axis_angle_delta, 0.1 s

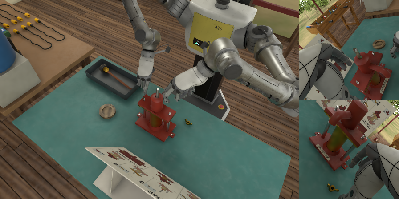R 532 -104 110, 0 0 -100, 93 36 0, 46, tips 12 9 133, 16 94 135, 7 47 80, -11 43 71. L 602 96 258, -6 -8 -99, -84 55 0, 77, tips 11 -4 134, 26 -98 136, 7 -98 136, -11 -43 71. Base. Camera 1078 298 878, -50 -36 -79, -59 81 1

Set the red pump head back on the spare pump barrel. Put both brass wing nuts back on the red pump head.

right position: 0.0 0.0 0.0; gripper: 4.6; thumb: 0.0 0.0 0.0; index: 0.0 0.0 0.0; middle: 0.0 0.0 0.0; ring: 0.0 0.0 0.0
left position: -0.9 2.1 -0.2; rotation: 0.48 0.85 -0.21 0.5; gripper: 7.7; thumb: 0.0 0.0 0.0; index: 0.0 0.0 0.0; middle: 0.0 0.0 0.0; ring: 0.0 0.0 0.0
base: 0.0 0.0 0.0
